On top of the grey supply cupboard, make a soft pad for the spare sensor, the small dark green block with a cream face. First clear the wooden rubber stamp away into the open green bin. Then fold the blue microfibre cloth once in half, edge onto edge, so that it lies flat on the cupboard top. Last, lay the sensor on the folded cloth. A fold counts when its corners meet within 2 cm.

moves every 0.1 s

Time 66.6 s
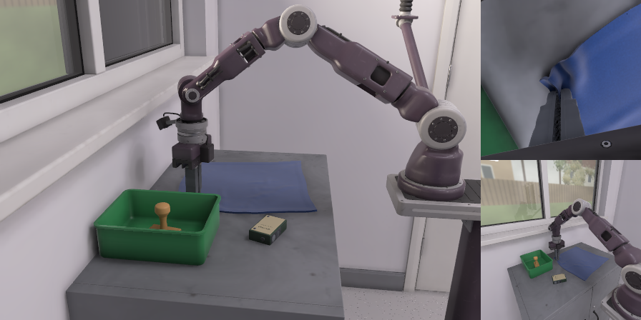C520 R473613483500600500530500595004e527514478

R501475514501496500500
R501461520501493501500
R501454524501490501500
R501453528502489501500
R501454531502489501500
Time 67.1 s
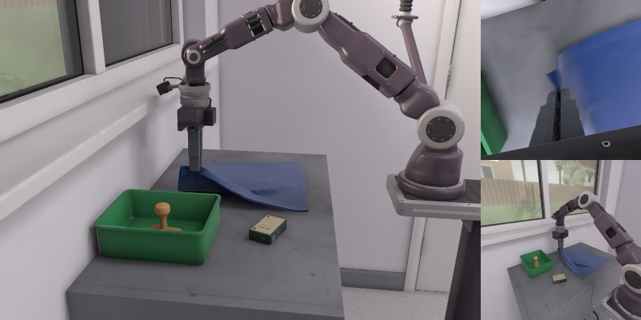C520 R473592494497600502516498599004e533507483

R502457535502489502500
R502462538502489502500
R502469544502489502500
R502480548502489501500
R502496552502489501500
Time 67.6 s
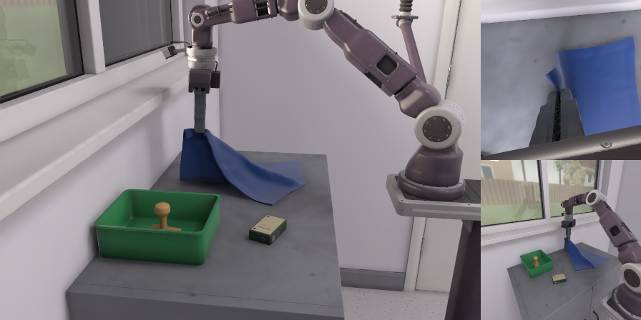C520 R474577515494600503497496600004e538506491

R502511551502489502500
R502525547503489502500
R501534541503489502500
R501541536503489502500
R501544533502489502500
